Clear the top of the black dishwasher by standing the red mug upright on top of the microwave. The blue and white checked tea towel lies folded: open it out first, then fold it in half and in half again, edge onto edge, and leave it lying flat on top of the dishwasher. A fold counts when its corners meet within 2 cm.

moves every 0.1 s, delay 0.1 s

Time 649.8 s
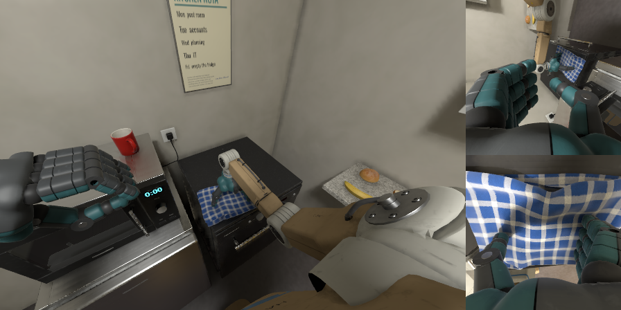C539 R493676377501600500592499539153t500409680i543588683m514588683r486588683l457588683e540616308 L438566301568551552463586465026t500527680i543476683m514476683r486476683l457476683e381598219 E469539

R501501498t500499500i500501500m500501500r500501500l500499500
Rt500505502i500498501m500498501r500498501l500498501
Rt500506502i500497501m500497501r500497501l500497501
R501501500t500505502i500498501m500498501r500498501
R502501502500499500500t500502500i500499500m500499500r500499500l500499500
R503501505500498500500t500499500i500501500m500501500r500501500l500501500
R504501508500498499500
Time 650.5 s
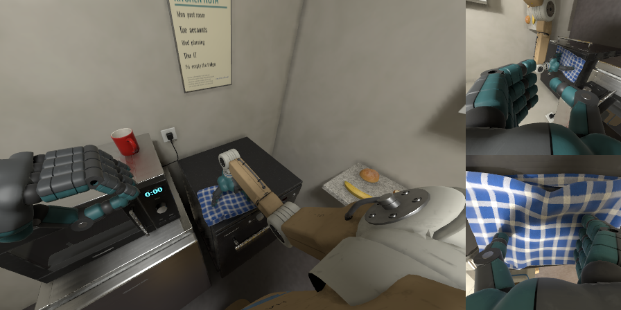C539 R494676378500600500592500540152t500409681i543587684m514587684r486587684l457587684e541616309 L438566301568551553463586465026t500527680i543476683m514476683r486476683l457476683e381598220 E469539

R504501510500498499500
R505501510500497500500
R505501510501497500500
R505501510501497500500t500502501
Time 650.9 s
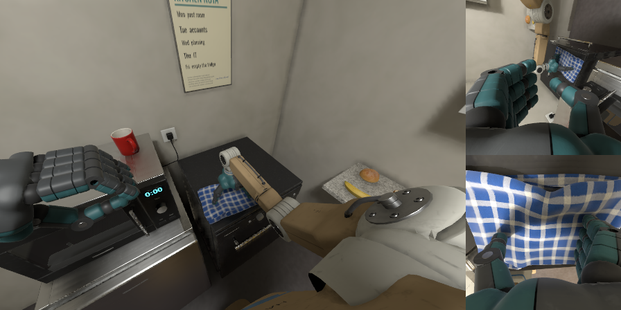C539 R495676382501600500590499543155t500407680i543588684m514588684r486588684l457588684e540613312 L438566301568551553463586465026t500527680i543476683m514476683r486476683l457476683e381598219 E469539

R505501509500497500500
R505501508t500503501
R504501507500499500500
R503501505500498500500
